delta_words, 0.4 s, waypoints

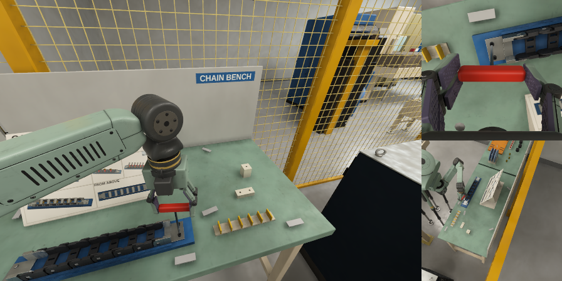R -93 349 247, 0 100 0, -100 0 -5, 79. Base. Head -20 31. Camera 502, 0 52 85, 100 0 0

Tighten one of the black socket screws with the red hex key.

R left 1 ccw 51 close 9 B500500500
